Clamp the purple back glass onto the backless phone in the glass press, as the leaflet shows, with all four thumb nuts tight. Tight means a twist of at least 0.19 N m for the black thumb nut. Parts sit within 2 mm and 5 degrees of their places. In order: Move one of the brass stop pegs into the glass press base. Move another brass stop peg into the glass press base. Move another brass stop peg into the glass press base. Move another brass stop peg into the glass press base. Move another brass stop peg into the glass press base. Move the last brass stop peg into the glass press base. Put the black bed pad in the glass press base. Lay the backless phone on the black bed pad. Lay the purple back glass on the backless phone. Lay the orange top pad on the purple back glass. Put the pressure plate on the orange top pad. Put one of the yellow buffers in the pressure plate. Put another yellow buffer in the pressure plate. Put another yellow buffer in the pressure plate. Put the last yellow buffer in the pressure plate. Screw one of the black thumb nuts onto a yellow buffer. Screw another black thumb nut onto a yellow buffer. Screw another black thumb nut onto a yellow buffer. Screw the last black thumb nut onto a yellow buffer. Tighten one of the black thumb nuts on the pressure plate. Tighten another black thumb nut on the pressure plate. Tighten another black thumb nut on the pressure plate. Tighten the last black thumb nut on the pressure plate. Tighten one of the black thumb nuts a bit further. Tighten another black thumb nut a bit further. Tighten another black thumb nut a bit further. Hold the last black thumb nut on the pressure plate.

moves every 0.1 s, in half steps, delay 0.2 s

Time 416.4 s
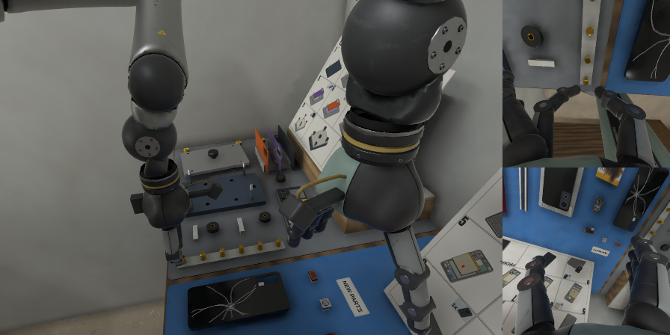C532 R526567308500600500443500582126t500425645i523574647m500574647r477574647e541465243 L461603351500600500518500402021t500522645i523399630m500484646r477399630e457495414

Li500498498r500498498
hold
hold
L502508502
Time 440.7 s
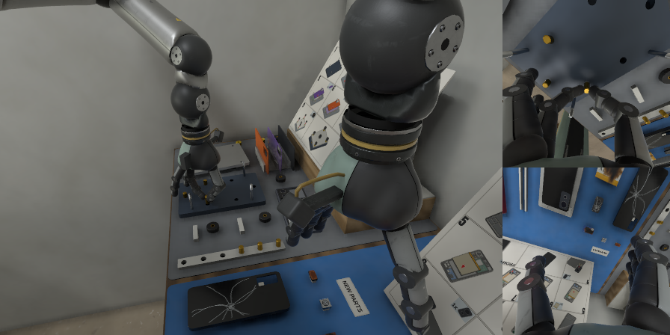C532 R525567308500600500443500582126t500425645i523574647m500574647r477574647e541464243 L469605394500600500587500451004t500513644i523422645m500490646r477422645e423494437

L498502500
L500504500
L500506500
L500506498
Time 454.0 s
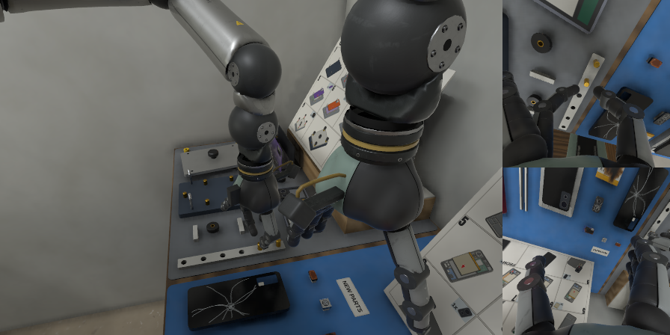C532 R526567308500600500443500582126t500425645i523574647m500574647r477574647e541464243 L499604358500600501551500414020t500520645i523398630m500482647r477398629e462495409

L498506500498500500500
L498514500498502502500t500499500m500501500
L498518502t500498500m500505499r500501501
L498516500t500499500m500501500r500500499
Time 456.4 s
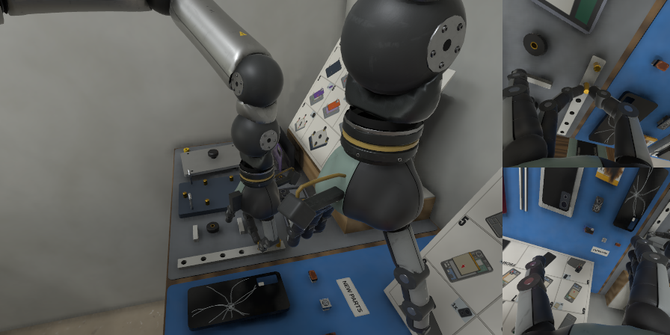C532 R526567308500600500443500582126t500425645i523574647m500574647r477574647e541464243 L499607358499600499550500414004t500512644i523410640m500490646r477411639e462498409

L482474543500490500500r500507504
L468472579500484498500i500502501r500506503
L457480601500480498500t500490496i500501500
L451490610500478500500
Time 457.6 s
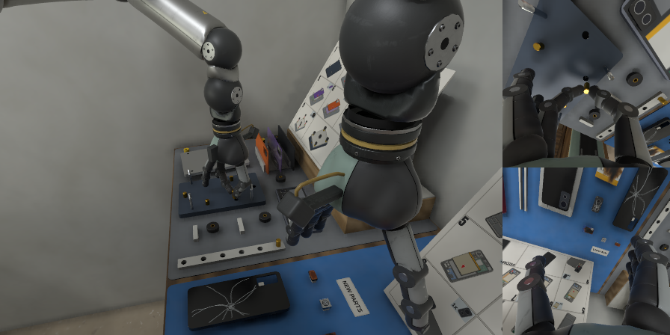C532 R525567308500600500443500582126t500425645i523574647m500574647r477574647e541463243 L485603395500600499571499430004t500512644i523418643m500490646r477422645e434492433

L498500500
L502502502
L505502507
L505502507
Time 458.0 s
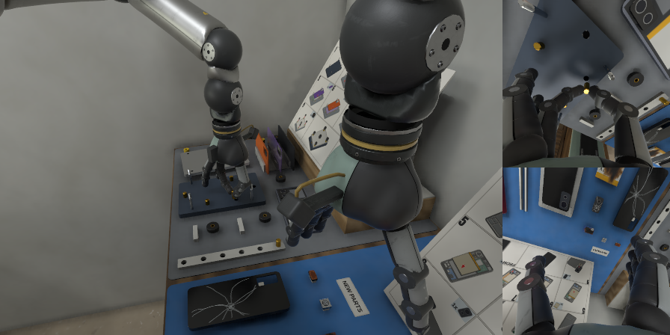C532 R525567308500600500443500582126t500425645i523574647m500574647r477574647e541464243 L485603395500600499571500430004t500512644i523422645m500490646r477422645e434492432

L503504507
L499504504
L498504502
L498504500
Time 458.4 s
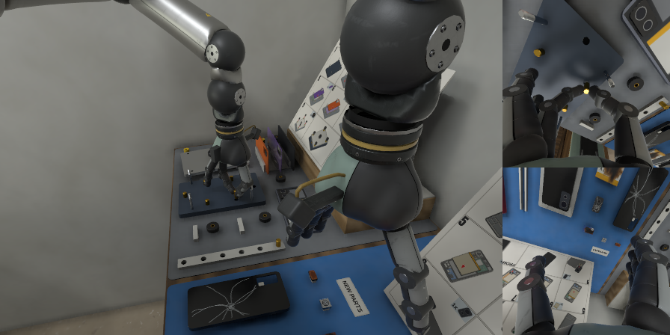C532 R526567308500600500443500582126t500425645i523574647m500574647r477574647e541464243 L486604397500600499571500430004t500512644i523422645m500490646r477422645e434493432

L498504498
L500504500
L500504500
L498504500
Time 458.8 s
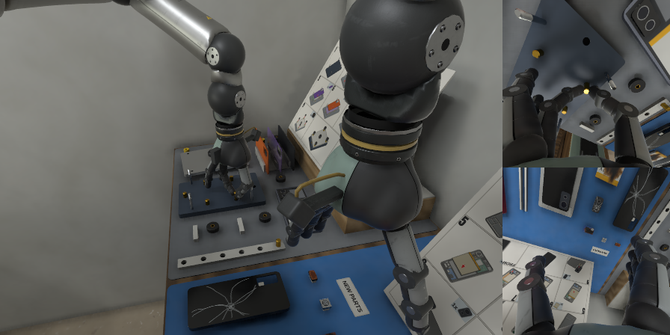C532 R525567308500600500443500582126t500425645i523574647m500574647r477574647e541464243 L486605397500600499571500430004t500512644i523422645m500490646r477422645e434493432

L498498500
hold
hold
hold
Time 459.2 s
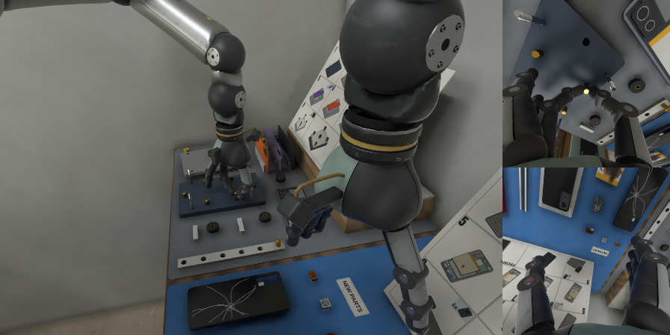C532 R525567308500600500443500582126t500425645i523574647m500574647r477574647e541464243 L486605397500600499571500430004t500512644i523422645m500490646r477422645e434494432

hold
hold
L497494497
L495490495
L494488490
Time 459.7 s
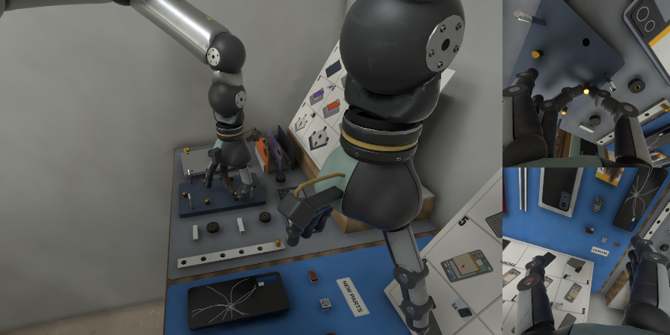C532 R525567308500600500443500582126t500425645i523574647m500574647r477574647e541464243 L486605397500600499571500430004t500512644i523422645m500490646r477422645e434494432

L490488488
L492492490
hold
hold
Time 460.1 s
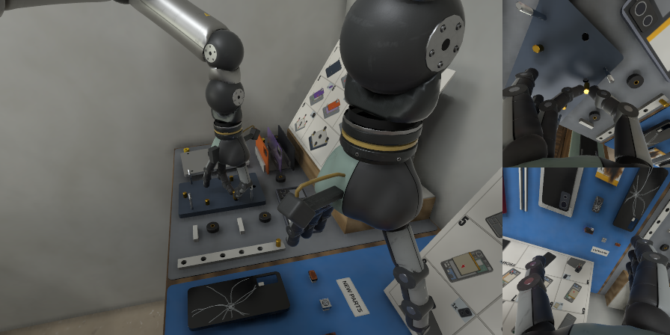C532 R526567308500600500443500582126t500425645i523574647m500574647r477574647e541464243 L485604396500600499571500430004t500512644i523422645m500490646r477422645e434493432

hold
L501502506
L504504511
L502504511
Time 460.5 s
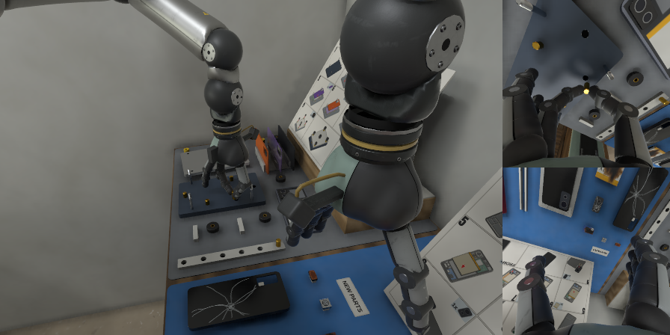C532 R526567308500600500443500582126t500425645i523574647m500574647r477574647e541464243 L485603395500600499571500430004t500512644i523422645m500490646r477422645e434493432

L501504506
hold
L498500500
hold
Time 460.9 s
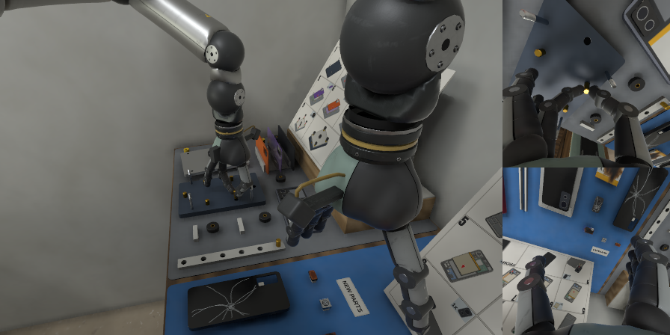C532 R526567308500600500443500582126t500425645i523574647m500574647r477574647e541464243 L486604397500600499571500430004t500512644i523422645m500490646r477422645e434493432

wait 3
L498500498
L499502494500498500500
L499504496
L497504497
L496504499
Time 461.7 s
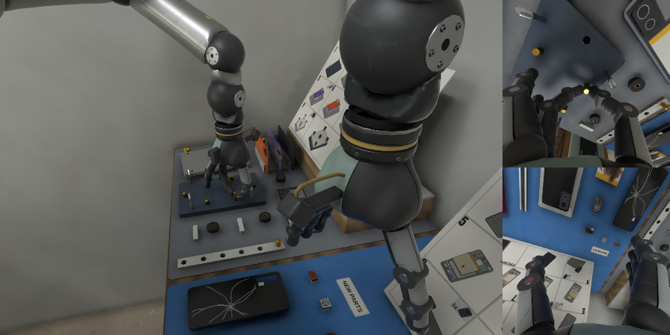C532 R525567308500600500443500582126t500425645i523574647m500574647r477574647e541464243 L486605397500600499572500430004t500512644i523422645m500490646r477422645e434494432

L498504500
L498498500
hold
hold
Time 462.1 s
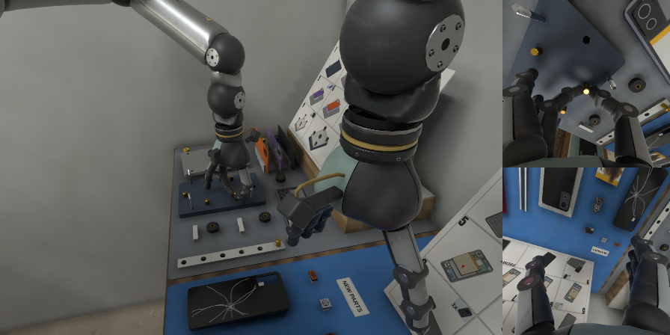C532 R525567308500600500443500582126t500425645i523574647m500574647r477574647e541464243 L486605397500600499572500430004t500512644i523422645m500490646r477422645e434494432

hold
hold
hold
L498494502500502500500
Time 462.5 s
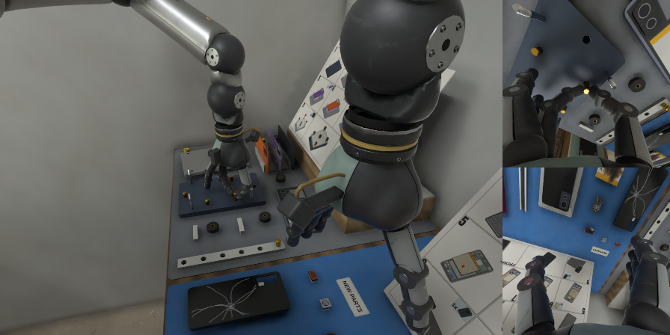C532 R526567308500600500443500582126t500425645i523574647m500574647r477574647e541464243 L486605396500600499572500430004t500512644i523422645m500490646r477422645e434494432

L498490502
L493488494
L491488486
L492490488
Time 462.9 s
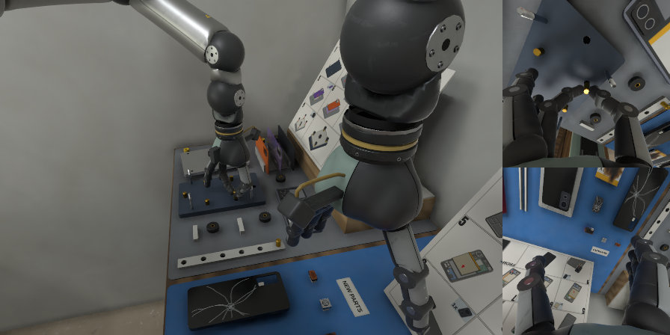C532 R526567308500600500443500582126t500425645i523574647m500574647r477574647e541464243 L485604397500600499571500430004t500512644i523422645m500490646r477422645e434493432

hold
hold
hold
L503502505
L506504510
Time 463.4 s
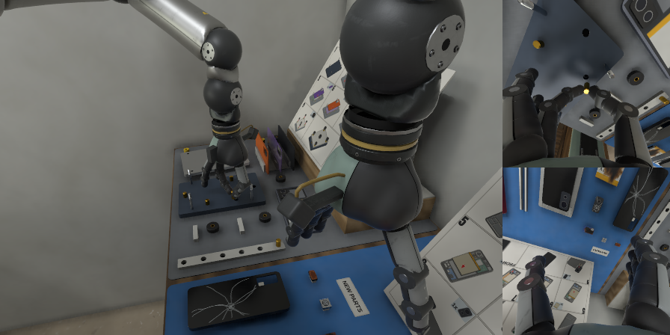C532 R526567308500600500443500582126t500425645i523574647m500574647r477574647e541464243 L484603395500600499571500430004t500512644i523422645m500490646r477422645e434493433

L504506511
L502506509
hold
hold
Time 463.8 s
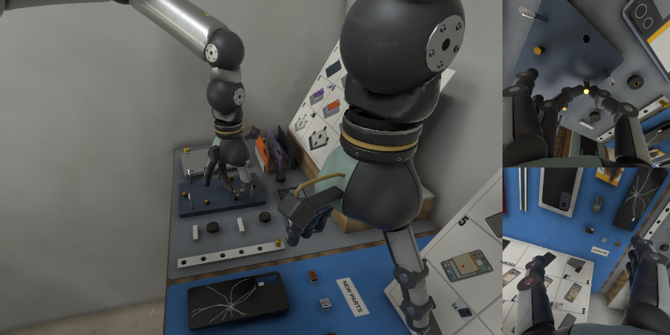C532 R526567308500600500443500582126t500425645i523574647m500574647r477574647e541464243 L486604397500600499571500430004t500512644i523422645m500490646r477422645e434493432

hold
L498500498
hold
L498502498
L498502498
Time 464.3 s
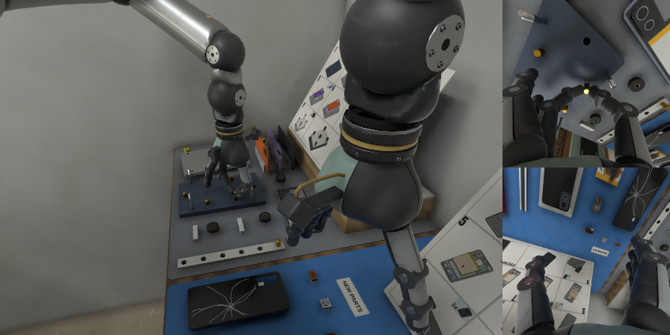C532 R525567308500600500443500582126t500425645i523574647m500574647r477574647e541464243 L486605397500600499571500430004t500512644i523422645m500490646r477422645e434493432

L498502498
L500504498
L500506498
L498498500
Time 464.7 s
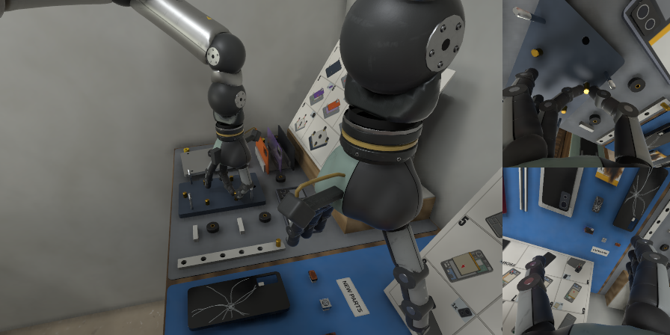C532 R526567308500600500443500582126t500425645i523574647m500574647r477574647e541464243 L486605397500600499571500430004t500512644i523422645m500490646r477422645e434494432

hold
hold
hold
hold
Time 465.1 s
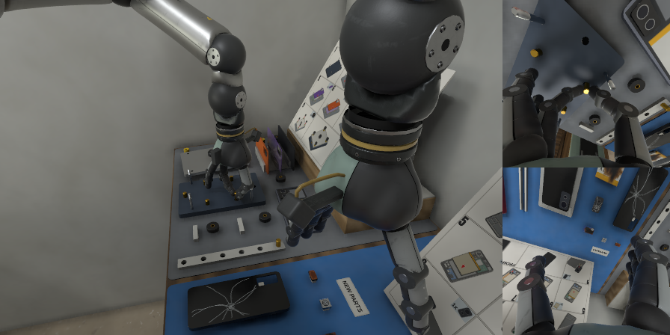C532 R526567308500600500443500582126t500425645i523574647m500574647r477574647e541464243 L486605397500600499571500430004t500512644i523422645m500490646r477422645e434494432

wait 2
L498500500
L498504500
L500506500
L498498500
hold
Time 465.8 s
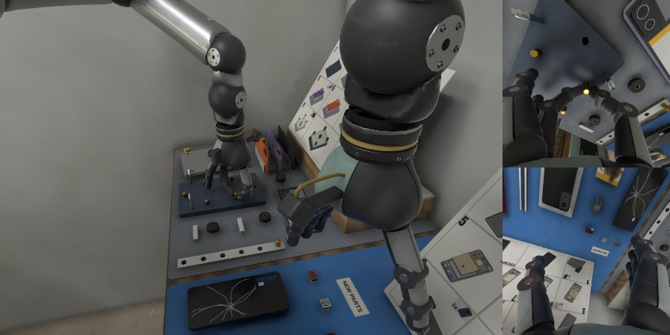C532 R525567308500600500443500582126t500425645i523574647m500574647r477574647e541464243 L486605397500600499571500430004t500512644i523422645m500490646r477422645e434494432

hold
hold
hold
hold
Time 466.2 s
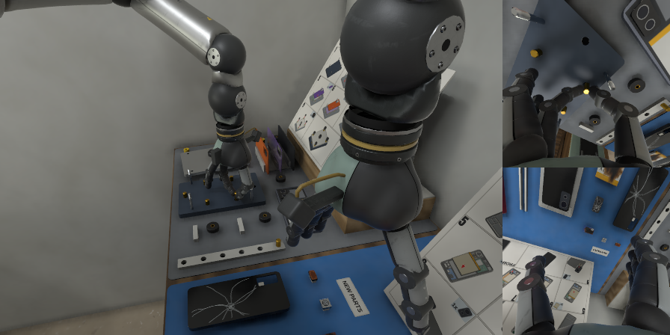C532 R526567308500600500443500582126t500425645i523574647m500574647r477574647e541464243 L486605397500600499571500430004t500512644i523422645m500490646r477422645e434494432

hold
hold
L498502500
hold
hold
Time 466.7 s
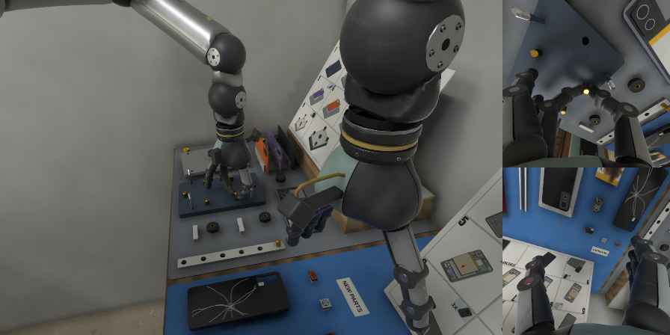C532 R526567308500600500443500582126t500425645i523574647m500574647r477574647e541464243 L486605397500600499571500430004t500512644i523422645m500490646r477422645e434494432

hold
L498498500
L498496500
L498498500
L498496502
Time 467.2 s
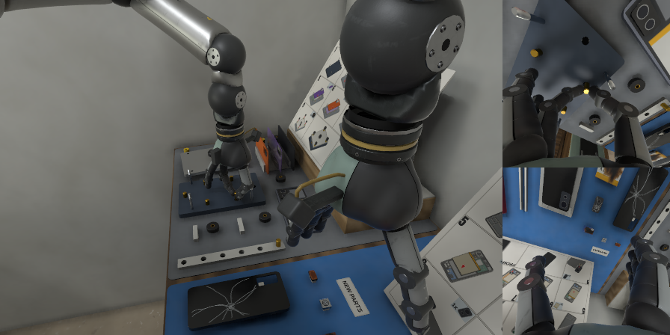C532 R526567308500600500443500582126t500425645i523574647m500574647r477574647e541464243 L486605397500600499571500430004t500512644i523422645m500490646r477422645e434494432

L500496500
hold
hold
L498502500
